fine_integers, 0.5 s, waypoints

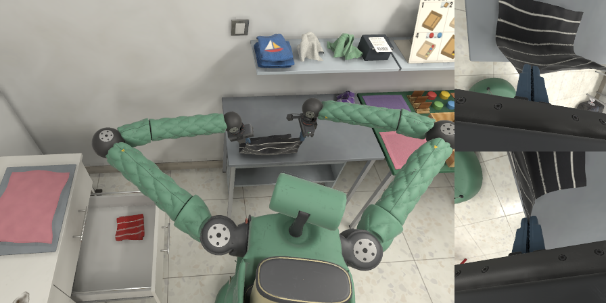R 662 -93 892, 3 0 -100, 98 18 3, 2. L 612 169 891, 28 -38 -88, 7 -91 41, 2. Base. Camera -408 204 2120, 61 3 -79, 10 -99 3
66212,-9316,89207,19989,23968,348,178,61187,16866,89106,27011,1803,3645,173,0,0,0

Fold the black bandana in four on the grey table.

64929,-9549,87997,20102,24110,50,0,59881,16584,87909,27013,1859,3405,22,0,-10,-3
